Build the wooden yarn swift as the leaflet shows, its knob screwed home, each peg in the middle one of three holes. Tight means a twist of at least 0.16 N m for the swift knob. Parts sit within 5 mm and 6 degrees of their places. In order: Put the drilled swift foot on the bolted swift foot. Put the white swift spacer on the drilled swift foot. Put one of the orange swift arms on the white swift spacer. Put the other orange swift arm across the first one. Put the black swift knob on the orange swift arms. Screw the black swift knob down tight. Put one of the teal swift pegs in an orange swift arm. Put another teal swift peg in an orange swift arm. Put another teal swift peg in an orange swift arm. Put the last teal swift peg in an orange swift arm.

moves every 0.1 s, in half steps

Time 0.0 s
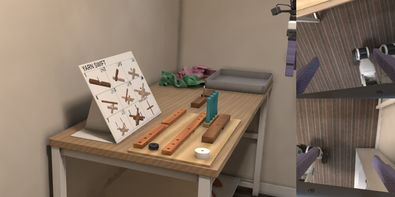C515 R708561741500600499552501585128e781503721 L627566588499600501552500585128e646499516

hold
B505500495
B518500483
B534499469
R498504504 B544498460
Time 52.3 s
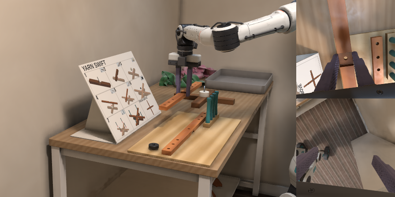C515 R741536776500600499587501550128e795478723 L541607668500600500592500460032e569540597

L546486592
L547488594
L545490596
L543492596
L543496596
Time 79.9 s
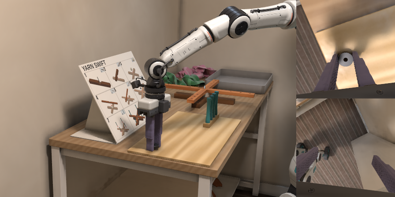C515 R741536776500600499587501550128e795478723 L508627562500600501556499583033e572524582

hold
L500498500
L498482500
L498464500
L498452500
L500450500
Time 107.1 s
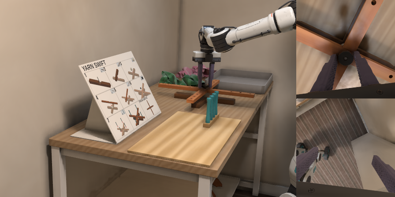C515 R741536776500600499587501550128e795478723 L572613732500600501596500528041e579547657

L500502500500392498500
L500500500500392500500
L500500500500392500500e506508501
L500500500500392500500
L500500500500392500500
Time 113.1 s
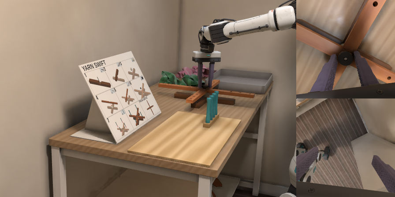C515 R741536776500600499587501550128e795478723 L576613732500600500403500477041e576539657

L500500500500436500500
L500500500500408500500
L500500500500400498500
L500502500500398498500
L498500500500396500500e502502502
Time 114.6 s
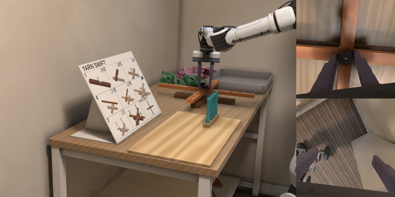C515 R741536776500600499587501550128e795478723 L572613732500600501600500491041e578546656

L500500500498398500500
L500500500500398500500
L500502500500398500500
L502500500500398498500
L502500500500398498500e504508500
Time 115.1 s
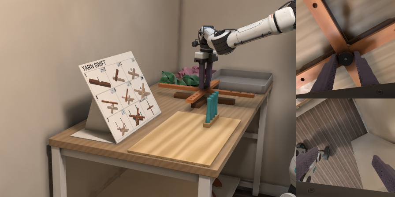C515 R741536776500600499587501550128e795478723 L573613731500600501564499577041e580549657

L500500500500398500500
L500500500500398500500
L500500500500398500500
L500500500500422500500
L500502498500462500500
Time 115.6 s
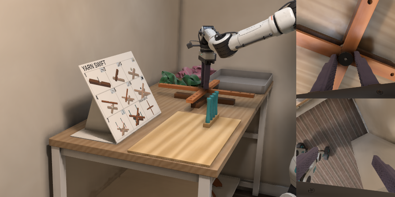C515 R741536776500600499587501550128e795478723 L574613730499600500486499599041e582552657

L500500500
hold
L500500500500500500482
hold
L500500500
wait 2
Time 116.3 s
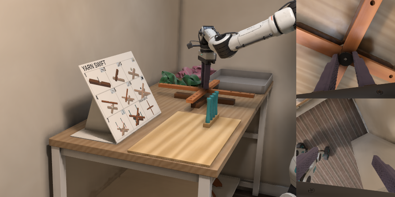C515 R741536776500600499587501550128e795478723 L574613730499600501484499599033e582553657

hold
L500500500500522500500
L500500500500562500500
L498500500500588500500e490484499
L498500500500594500500
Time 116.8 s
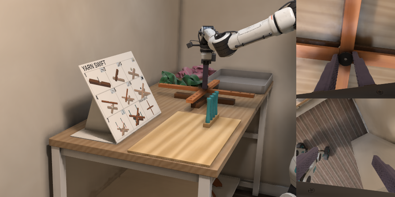C515 R741536776500600499587501550128e795478723 L573613730500600501524499597032e581551657

L498502500500596502500
L498502500500596502500
L498502500500596500500
L498502500500596500500
L498502500500596500500e492484499
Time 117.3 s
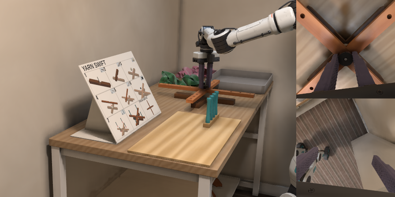C515 R741536776500600499587501550128e795478723 L572613731500600501591499541032e579548657

L498504500500596500500
L498504500500582500500
L498506500502558502500
L498506500502544502500
L498506500500538500500
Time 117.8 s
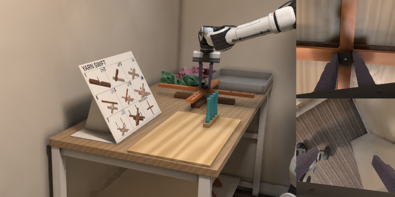C515 R741536776500600499587501550128e795478723 L573613733501600501597500475032e578546656

L498506500500538500500
L498506500500538500500
L498506500500538502500
L498506498500538502500
L498506500500530500500
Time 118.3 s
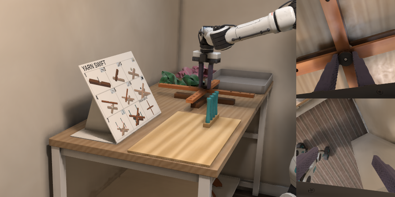C515 R741536776500600499587501550128e795478723 L573613733501600501582500443032e578545656

L498506500500516500500
hold
hold
L498502498
L498500498500500500514
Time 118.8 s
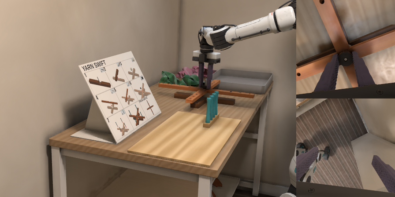C515 R741536776500600499587501550128e795478723 L573613733501600501578500438032e577545656

L498498498500500500513
hold
hold
hold
L502500502
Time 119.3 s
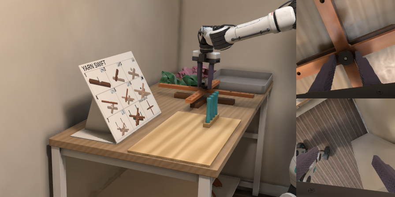C515 R741536776500600499587501550128e795478723 L573613733501600501578500438045e577545656

L502498502
L500484500
L500470496
L500466480500498500503
L501470460498496500497
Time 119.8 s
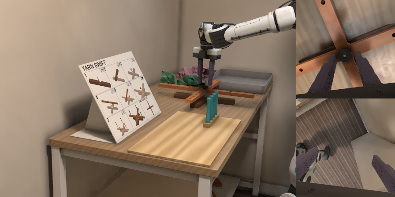C515 R741536776500600499587501550128e795478723 L573608731501600501579500438045e576543654

L500474434498494500500e467488438
L500474415500492500500
L499474405500490500500
L500476401498490498500
L500482397498492498500
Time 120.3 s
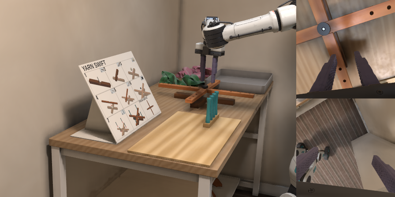C515 R741536776500600499587501550128e795478723 L573601712500600502583501444042e567540632

L500486397498490498497
L502484398498490498500
L500482399498490500500
L500484399498490500500
L500484397498490498500
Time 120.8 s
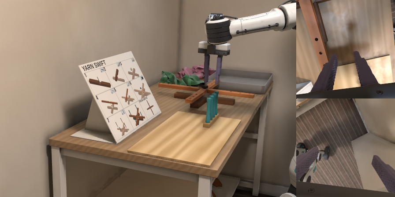C515 R741536776500600499587501550128e795478723 L573596681500600502588501452039e565532604

L500486399498492498500
L499488405498492498503
L499492419498492498500
L499498437498492500500
L501506460
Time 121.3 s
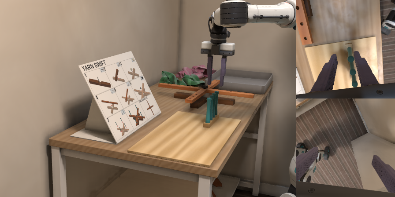C515 R741536776500600499587501550128e795478723 L573594657500600501591500459042e572516581

L501512478500498498495
L499510492
hold
L500500500500500500505
hold
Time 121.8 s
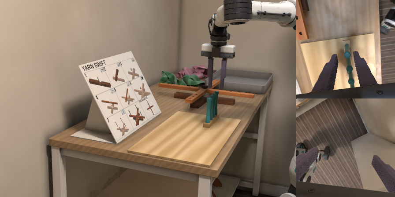C515 R741536776500600499587501550128e795478723 L572595654501600501592500460037e574514579

hold
hold
L504516498
L508534497498500500500
L506548497
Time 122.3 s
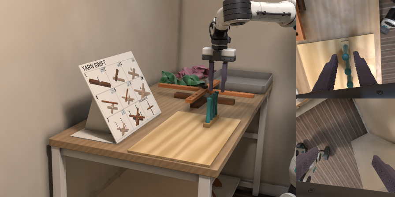C515 R741536776500600499587501550128e795478723 L573599654501600501592499460037e573515580

L502556498
L500560498
L500562498
L498560500
L500556502
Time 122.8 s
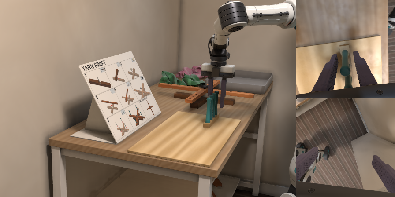C515 R741536776500600499587501550128e795478723 L574617654501600500592499460037e571520583

L500546502
L500534500
L500516502
L500504500
hold
L500500500500500500471
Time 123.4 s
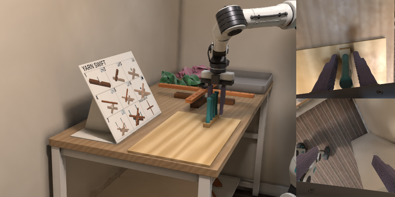C515 R741536776500600499587501550128e795478723 L574623654501600500592499460037e570523585

L500500500
hold
hold
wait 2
L500498500
L500490500
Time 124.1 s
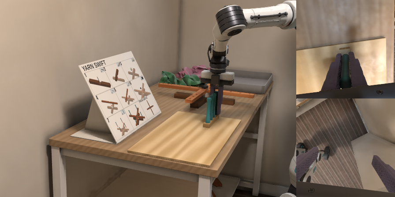C515 R741536776500600499587501550128e795478723 L574623654501600500592499460016e570523585

L500480500
L500474500
L500470500
L500458502
L500448500
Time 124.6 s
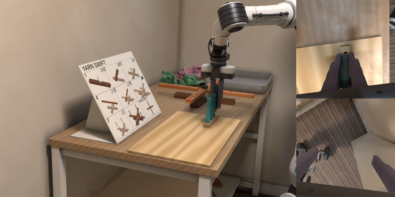C515 R741536776500600499587501550128e795478723 L573615654501600501592499460016e571519583

L500444500
L500450498
L500472498
L500492500
hold
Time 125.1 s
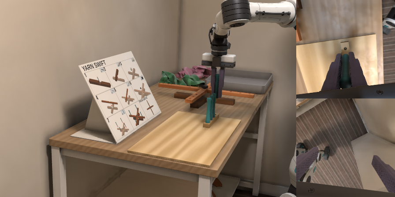C515 R741536776500600499587501550128e795478723 L574605654501600500592499460016e573516581

hold
L514500522
L529500544
L541502565500500502500
L551502579e473564579
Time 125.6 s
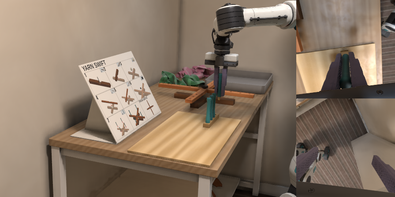C515 R741536776500600499587501550128e795478723 L579605662501600500592499460016e569524588

L556498585e477564594
R500500500 L556496587
L558502587
L558504589
L556502587
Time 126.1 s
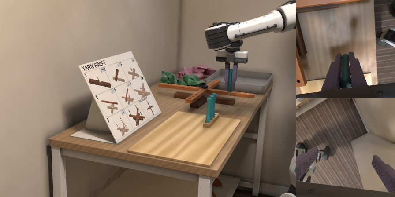C515 R741536776500600499587501550128e795478723 L595605686500600500592500460016e566541617

L554500587
L556502585
L557504583
L550506574
L541510561
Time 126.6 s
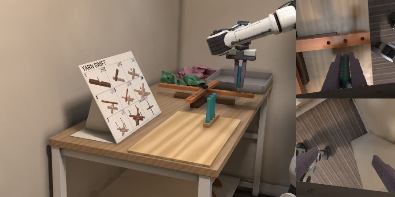C515 R741536776500600499587501550128e795478723 L610606709500600500592500460016e574549644

L524512537
L510512517
L503510506
L502506504
L502502504
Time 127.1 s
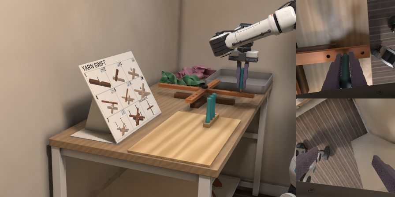C515 R741536776500600499587501550128e795478723 L613609715500600501592500460016e577551649

L502502502
hold
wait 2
L498500500
L496502498
L496504498
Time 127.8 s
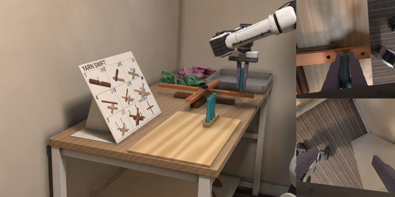C515 R741536776500600499587501550128e795478723 L613609715500600501592500460016e577551649

L500506500
L502508500
L500508500
L500508500e496496500
L500508500
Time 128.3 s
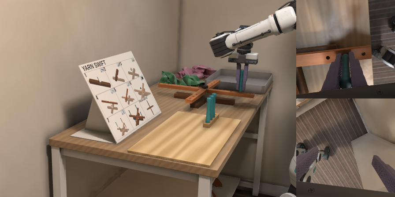C515 R741536776500600499587501550128e795478723 L613611715500600501592500460016e577551649

L500506500
L500506500
L500506500
L500506500
L500506500
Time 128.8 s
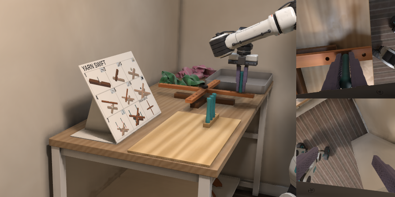C515 R741536776500600499587501550128e795478723 L613613715500600501592500460016e577551649

L500506500
hold
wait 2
L500500502500500500517
hold
L500500500
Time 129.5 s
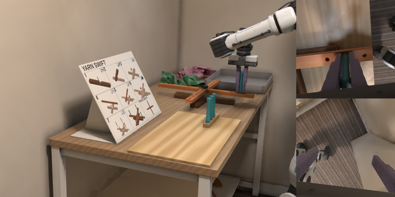C515 R741536776500600499587501550128e795478723 L613614715500600501592500460016e577552649

hold
hold
hold
L500492500
L498476498
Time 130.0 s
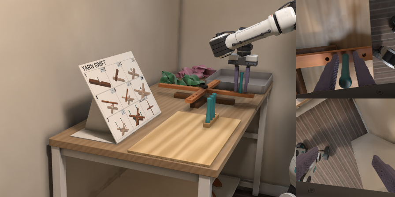C515 R741536776500600499587501550128e795478723 L613612715500600501592500460033e577552649

L491466487
L481466470
L470470450500500500504
L458472433
L451474420
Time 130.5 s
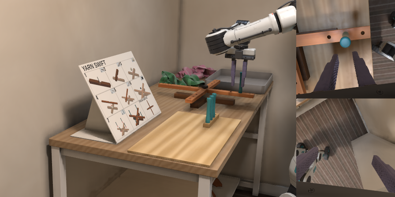C515 R741536776500600499587501550128e795478723 L606604704500600501592500460033e571547638

L446478415
L446482411498500500504
L446484411498500500497
L444484415
L444484415
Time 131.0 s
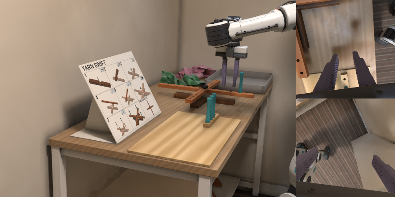C515 R741536776500600499587501550128e795478723 L590599678500600501592500460034e565536609

L446484413
L446484411
L446484411
L446484411
L451488420498500500505
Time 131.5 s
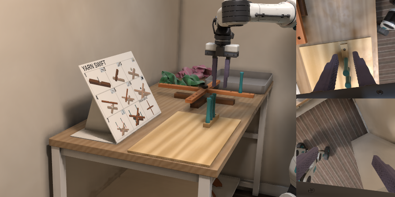C515 R741536776500600499587501550128e795478723 L576595656500600501592500460034e573516581

L458494433
L470502450
L483510470500500500497
L493512487
hold
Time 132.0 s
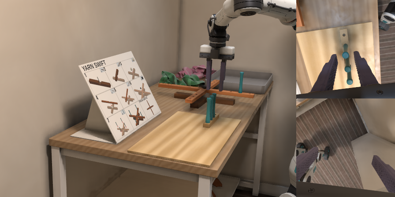C515 R741536776500600499587501550128e795478723 L570596645500600501592500460039e580506572

L498502500500500500507
L500500500
hold
hold
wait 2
L500516502
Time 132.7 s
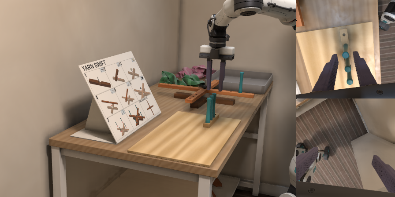C515 R741536776500600499587501550128e795478723 L569596645501600501592500460036e580506572

L502536502
L502552500
L498558500
L500562498
L500562498
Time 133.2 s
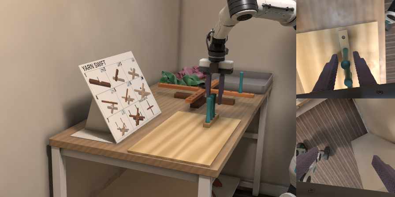C515 R741536776500600499587501550128e795478723 L570611645501600501592500460036e576510576

L500560500
L500556500
L500544500
L500528502
L500514502
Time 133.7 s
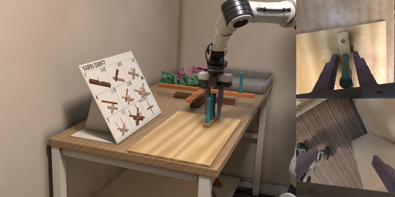C515 R741536776500600499587501550128e795478723 L570623645501600501592500460036e573516580

hold
hold
L500498498500500500472
hold
L500500500
hold
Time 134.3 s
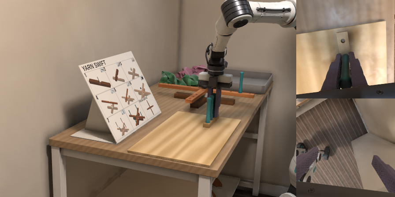C515 R741536776500600499587501550128e795478723 L570623645501600501592500460017e573516580

hold
L500490502
L500480502
L502474500
L502470500
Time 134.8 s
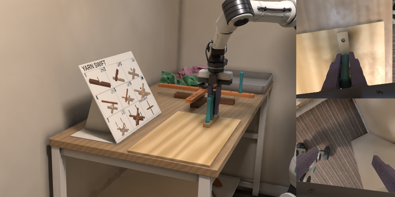C515 R741536776500600499587501550128e795478723 L570620645501600501592500460016e574514579

L500458500
L500448498
L500446498e514486480
L502454498e512492485
L500474500
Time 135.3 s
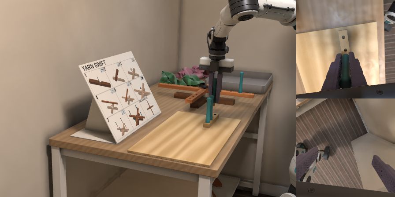C515 R741536776500600499587501550128e795478723 L570608645500600501592500460016e577510574

hold
hold
hold
L491500525
L482500552
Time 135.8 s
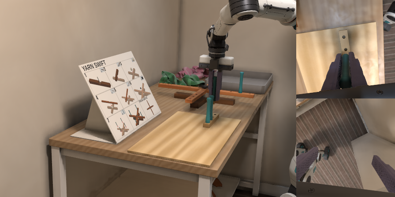C515 R741536776500600499587501550128e795478723 L569606647501600501592500460016e576511576

L473498575
L467496589
L466498597
L468502599500500502500
L468502601
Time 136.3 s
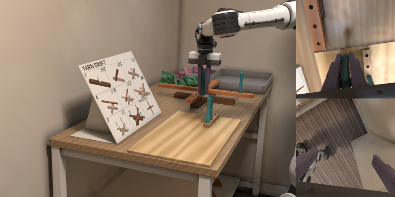C515 R741536776500600499587501550128e795478723 L561605671501600500592499460016e567528595

L470502599
L474502588
L478506570
L485510545
L492514519
